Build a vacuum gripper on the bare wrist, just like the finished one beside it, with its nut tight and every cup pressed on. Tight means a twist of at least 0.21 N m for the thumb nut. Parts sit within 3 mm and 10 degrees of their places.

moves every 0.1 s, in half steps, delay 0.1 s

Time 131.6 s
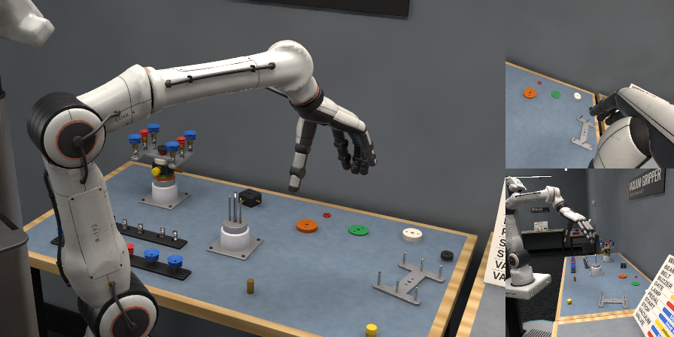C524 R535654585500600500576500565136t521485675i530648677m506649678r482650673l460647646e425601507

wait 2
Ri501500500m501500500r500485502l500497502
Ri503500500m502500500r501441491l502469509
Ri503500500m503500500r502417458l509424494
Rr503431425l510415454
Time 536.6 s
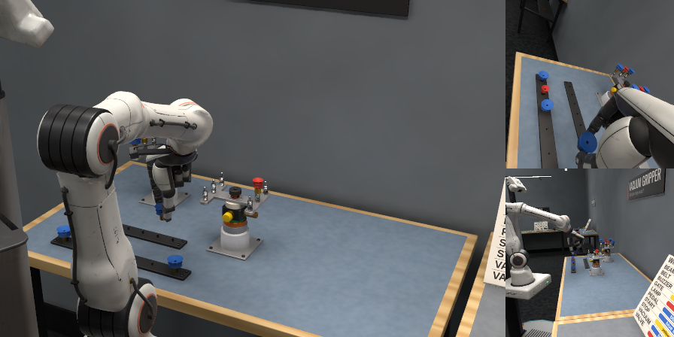C524 R448691621500600500462500592014t521542676i522591678m509564589r485561580l469559572e432602498

R546416518
R564432529500498500500
R582458535498496500500
R591482538498494500500
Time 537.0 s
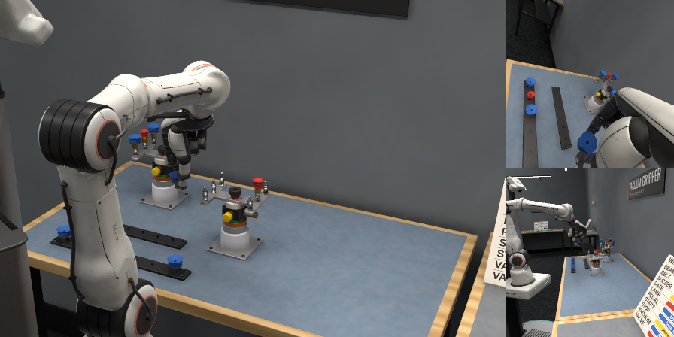C524 R460672626500600501461499592014t521542676i522591678m509564589r485561580l469559572e434600507

R595498541500494502500
R598502545502494502500
R598502545502494500500
R598502543
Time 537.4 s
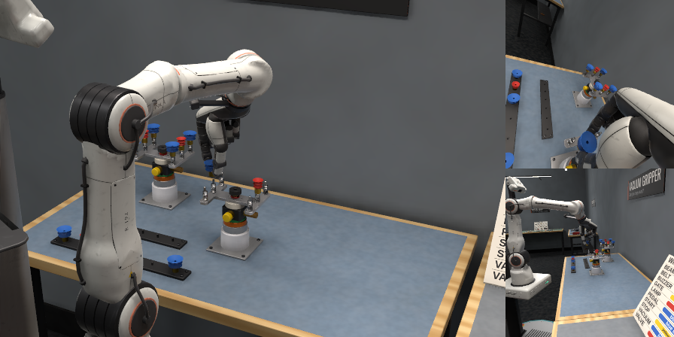C524 R481671635499600501457499590014t521542676i522591678m509564589r485561580l469559572e445601524

R597502541502496500500
R591504538502494500500
R575510533
R558518526502498498500
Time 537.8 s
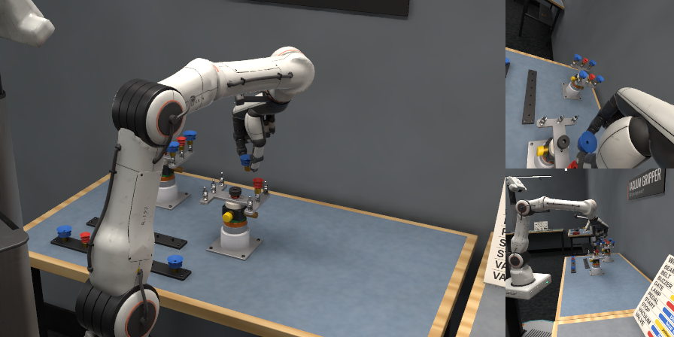C524 R499671644498600501454498589014t521542676i522591678m509564589r485561580l469559572e455604536

R536522516
R513524506502500500500
R500522498
R497518496
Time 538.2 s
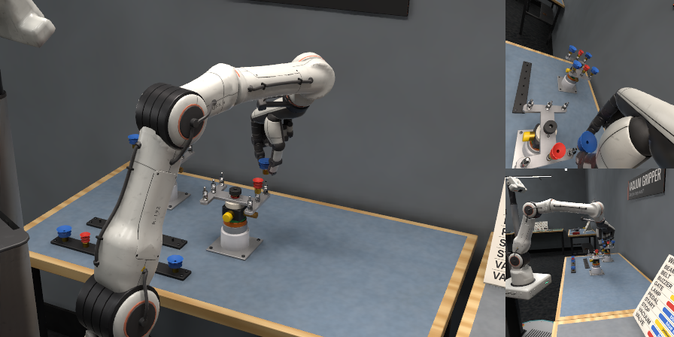C524 R508677648498600501453498588014t521542676i522591678m509564589r485561580l469559572e462608542

R497512496
hold
hold
hold
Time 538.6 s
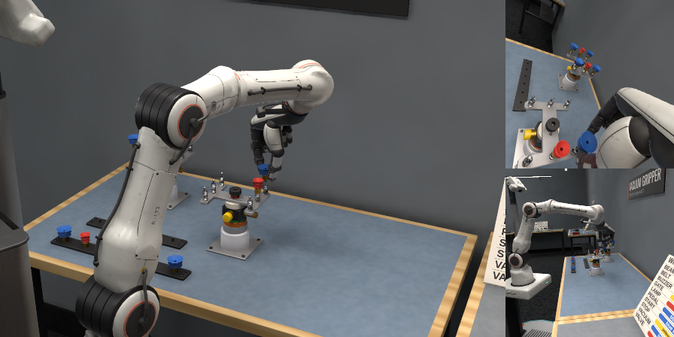C524 R507679648498600501453498588014t521542676i522591678m509564589r485561580l469559572e462607542

hold
hold
R497498496
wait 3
R500500498
R502504498
hold
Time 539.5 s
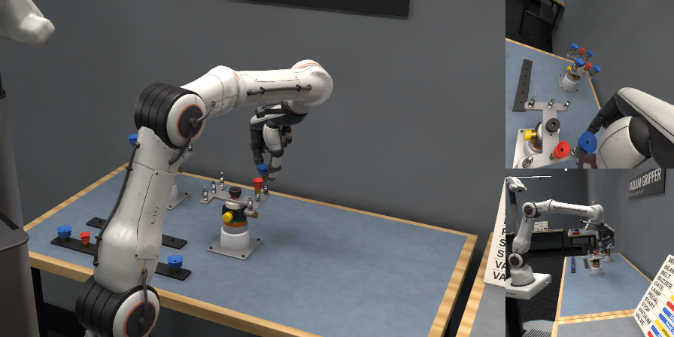C524 R507680648498600501453498588014t521542676i522591678m509564589r485561580l469559572e462607542

hold
hold
R500500498
R502502500
hold
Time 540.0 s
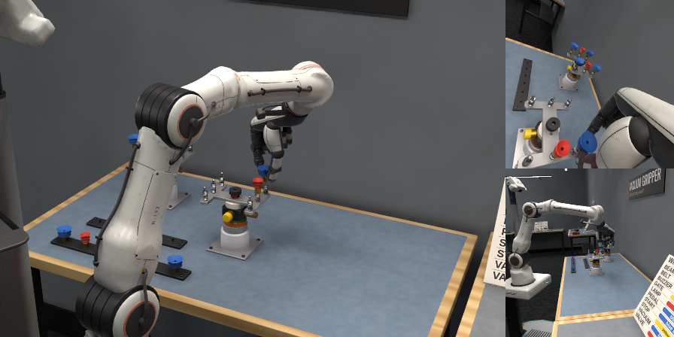C524 R507680648498600501453498588014t521542676i522591678m509564589r485561580l469559572e462607542

hold
hold
R499498496
R499500496
R502504498
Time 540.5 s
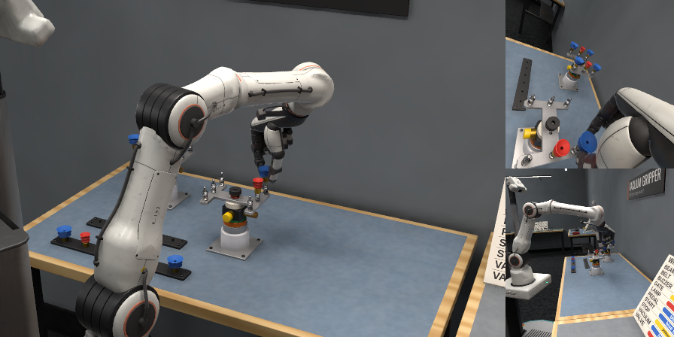C524 R508681648498600501453498588014t521542676i522591678m509564589r485561580l469559572e462608542

R502504498
R500504498
R500504498
R500504498
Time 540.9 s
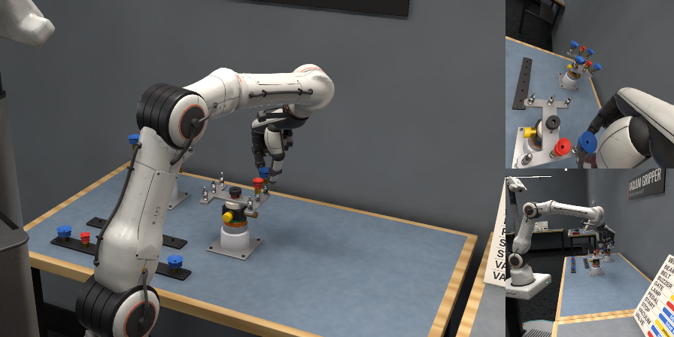C524 R508682648498600501453498588012t522543676i522589678m509564589r485562579l469559572e462608542

R497504496
R497502496
R497502496
R499502496
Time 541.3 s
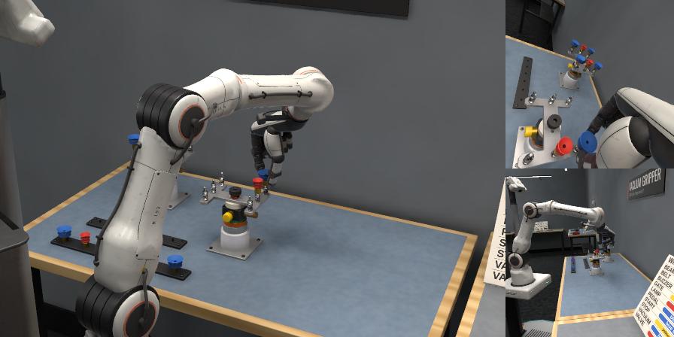C524 R508683648498600501453498588012t522543676i522589678m509564589r485562579l469559572e462608542

R499504496
R500504498
R500504498
hold
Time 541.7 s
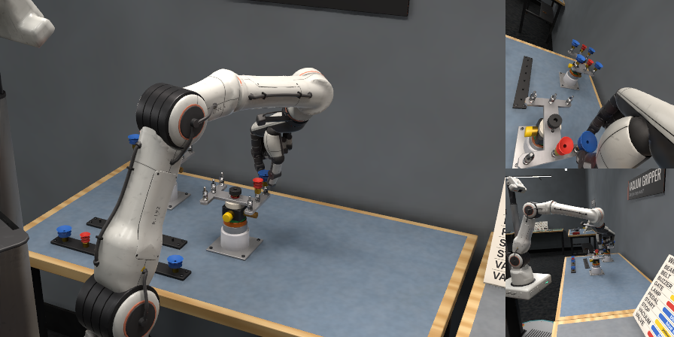C524 R508684648498600502453498588012t522543676i522589678m509564589r485562579l469559572e462608542

hold
R499500496
R499496496
R499494496
R499492496
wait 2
Rt501505499i501494499
Rt501500500i500499500
Rt500499500i500501500
Rt500498500i500501500
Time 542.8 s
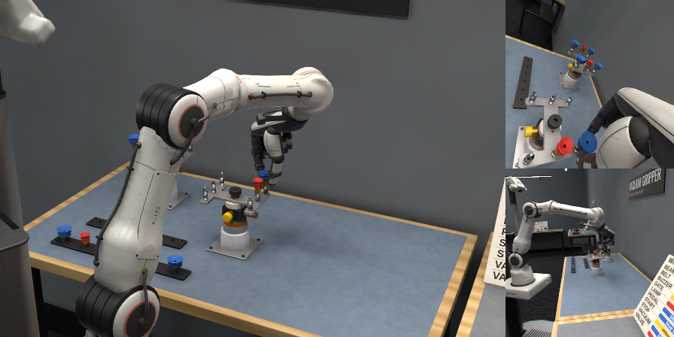C524 R508683648498600502453498588014t522542676i522591678m509564589r485562579l469559572e462608542

Rt500498500i500502500
Rt500498500
Rt500492500i500509499m500498506r501497504l501498504
Rt500491500m500497510r500498504l500498504
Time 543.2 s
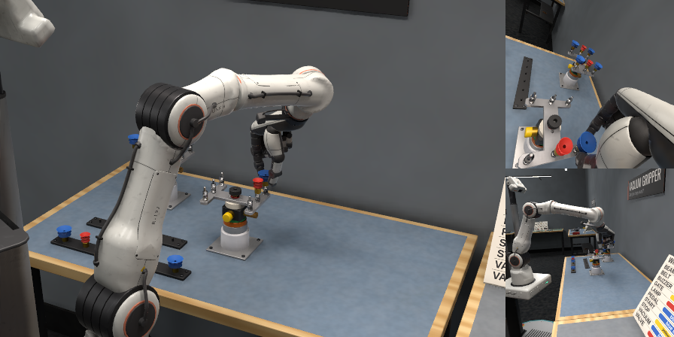C524 R508683648498600502453498588019t521538676i522595678m509563590r485561580l469559573e462608542

Ri500507500m500497511r500497509l501498508
Rm499500509r500499508l500499507
Rm499501506r500499508l501499506
Rm500500503r500499505l500499504
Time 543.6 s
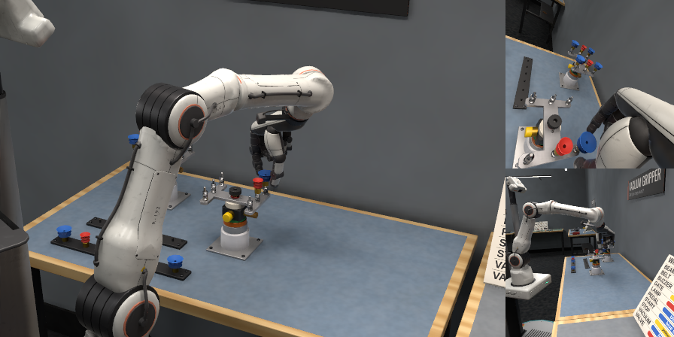C524 R508683648498600501453498588029t521531676i522602678m509561603r485558591l470556582e462608542

Rm500501503
hold
hold
R500488498
R500478498
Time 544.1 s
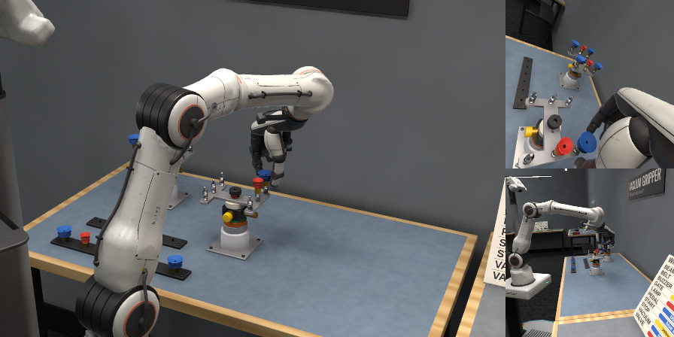C524 R508683648498600501453498588029t521531676i522602678m509562605r485557593l470555585e462608542

R500466498
R497460496
R491454494
R481454485500498500500t500499501i499500500
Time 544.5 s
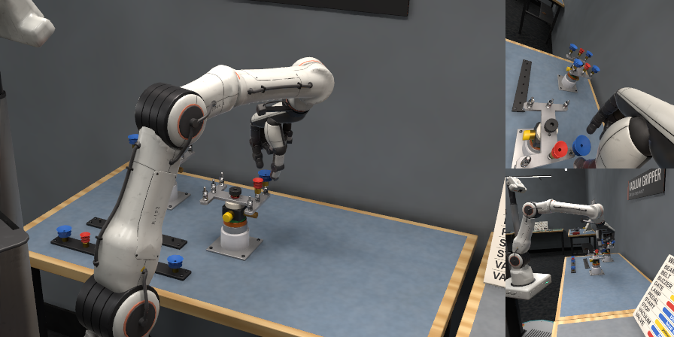C524 R507675648498600502453498588029t521531676i522602678m509562605r485557593l470555585e461607541

R455466466500494498500
R427482449500490498500i500501500
R413496437498490500500
R414502435498490500500t500499500i500501500
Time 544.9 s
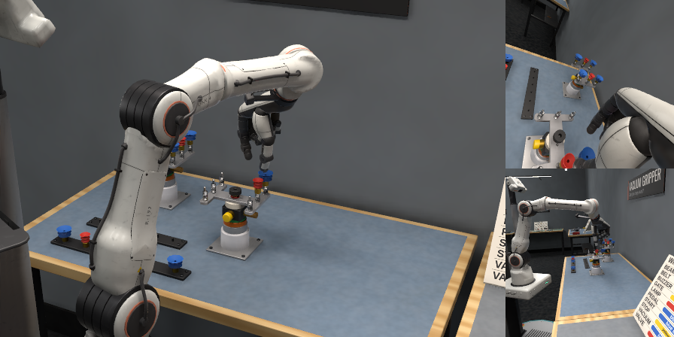C524 R496670640500600502448498586031t521530677i522603678m509562605r485557593l470555585e451602531

R418506434498490500500
R418506432496490501500
R412508433496488501500
R411516435496488501500
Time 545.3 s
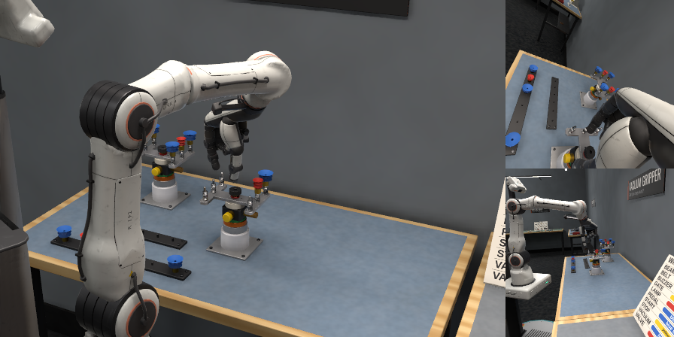C524 R477671626501600501442499582032t521529677i522603678m509562606r485557593l470555585e439600515

R420540444
R434566453498496502500
R451584465
R462590472498498502500
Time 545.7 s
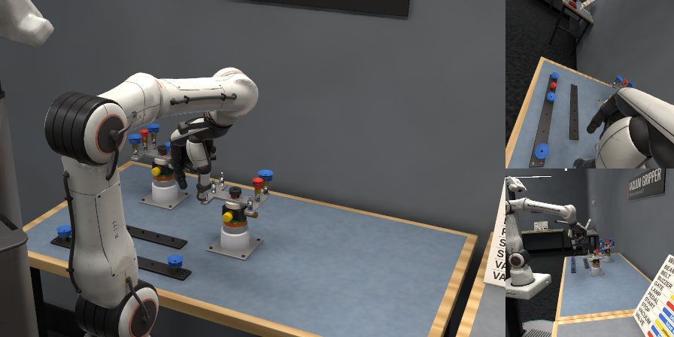C524 R462680616501600501439500579032t521529677i522603678m509562606r485557593l470555585e433600506

R467594476
R470592479
R481576485
R494558491
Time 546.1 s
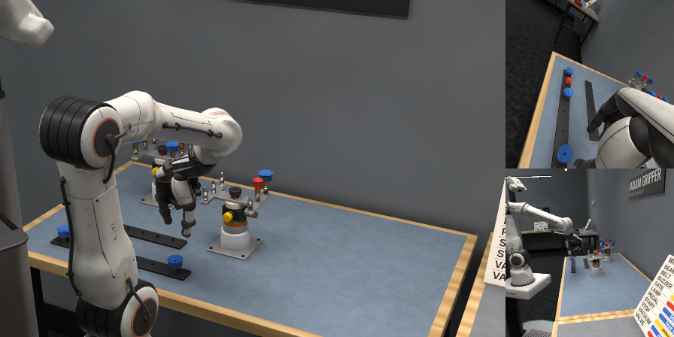C524 R454702610500600499438501578032t521529677i522603678m509562606r485557593l470555585e432601504

R503550495
R506546499
R504538499
R504524499
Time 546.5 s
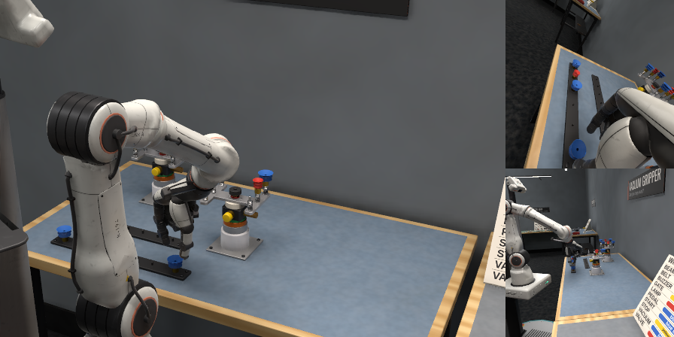C524 R454713610500600499438500578032t521529677i522603678m509562606r485557593l470555585e435600509

R502510498
hold
hold
hold
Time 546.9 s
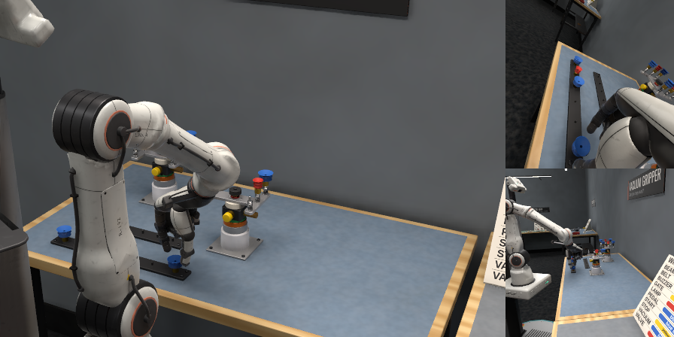C524 R454716610500600500438500578032t521529677i522603678m509562606r485557593l470555585e435600509

R502500500
hold
R502502500
R500508498
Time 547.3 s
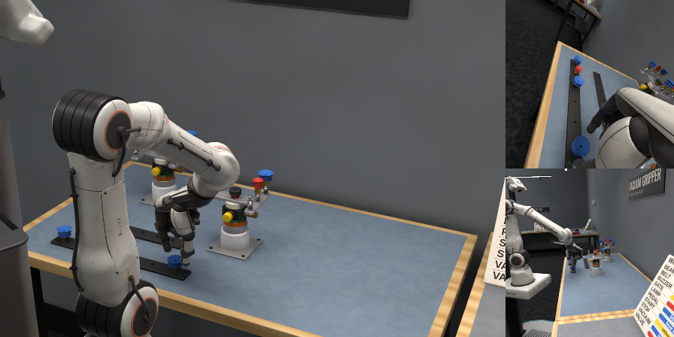C524 R454716610500600500438500578032t521529677i522603678m509562606r485557593l470555585e435600510

R500514498
R500518498
R502518498
R502518498
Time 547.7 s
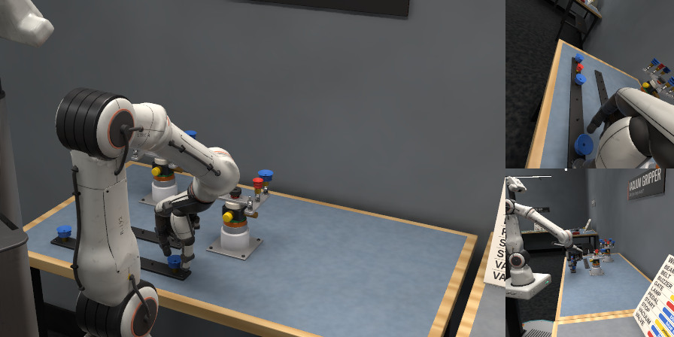C524 R454719610500600499438500578032t521529677i522603678m509562606r485557593l470555585e436600511

R500516500
R500510500
R500504498
R502500498
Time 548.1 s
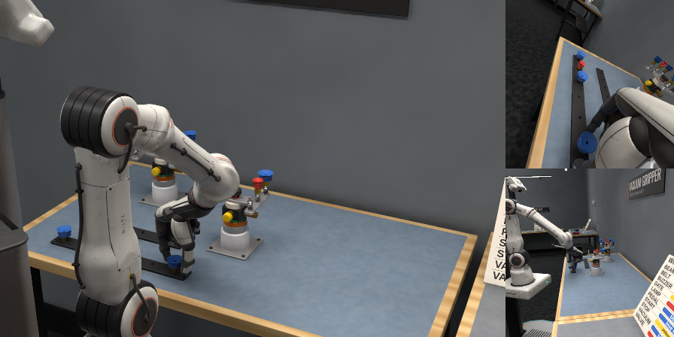C524 R454722610500600500438500578032t521529677i522603678m509562606r485557593l470555585e437600513

hold
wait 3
R500500500
R502500500
R502500500
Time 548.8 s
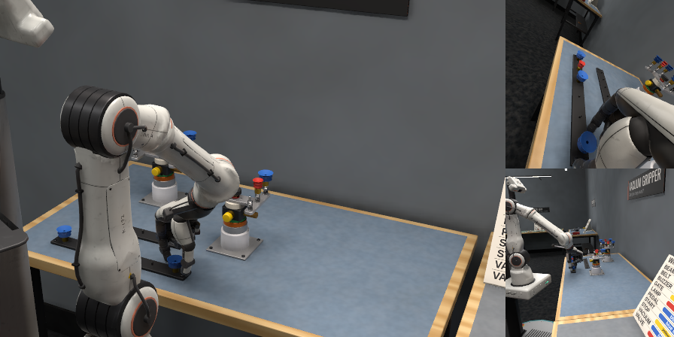C524 R455722610500600500438500578032t521529677i522603678m509562606r485557593l470555585e438600513

hold
hold
Rt500507500i499494500
Rt500513500i500489500
Rt500513500i500488500
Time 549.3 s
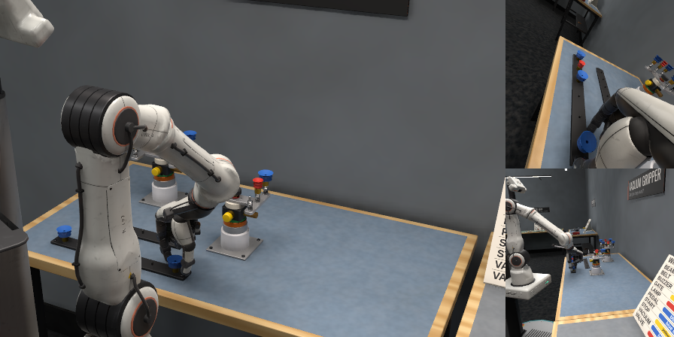C524 R455722610500600500438500578023t521536677i521598678m509562605r485557593l470555585e438600514

Rt500503499i500497499
Rt501506498i501493498m500500498r500501498l500500498
Rt501510497i501489497m500499495r501500496l501500496
Rt501512497i501488497m500499495l501501496
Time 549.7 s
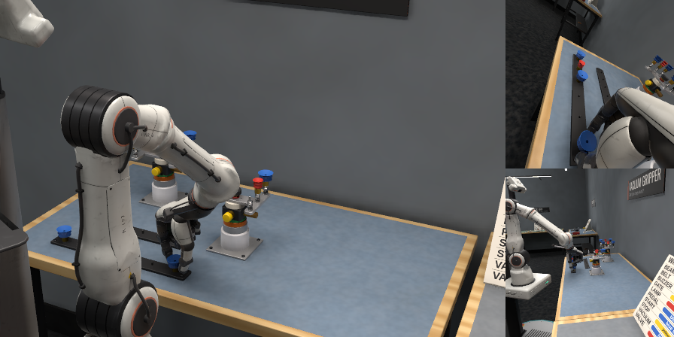C524 R455722610500600500438500578013t521542676i522591677m509562603r486557591l470555582e438600514

Ri501490498m500500495r500500496l501501496
Rm500500495r500500496l501501496
Rr500501496
Rm500500496r500501496l500500497
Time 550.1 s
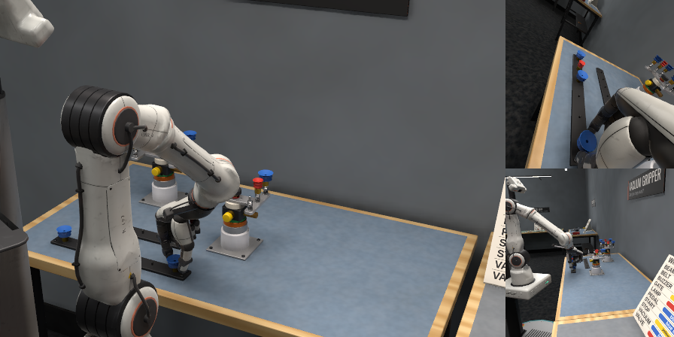C524 R455722610500600500438500578013t522543676i522591678m509562597r486557586l471557577e438600514

Rm500500496r500501496l499500497
hold
Ri501489497m500500496r499501497l500501498
hold
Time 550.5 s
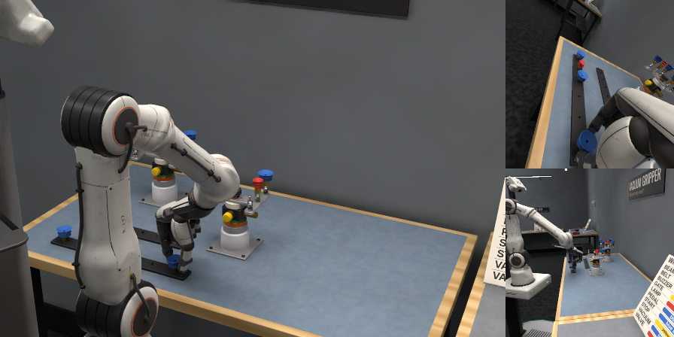C524 R455722610500600500438500578013t522543676i522591678m509562593r486558582l470557574e438600514

Rm500501497r500502498l500502498
hold
R500496498m500502498r500502498l499501499
R502490498
R502482498
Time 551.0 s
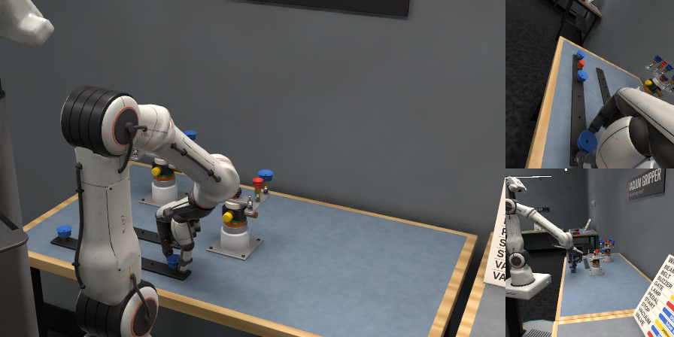C524 R455722610500600500438500578013t522543676i521591678m509564589r486561580l469559572e437600513

R502476498
R499474496
R501472496
R504460499
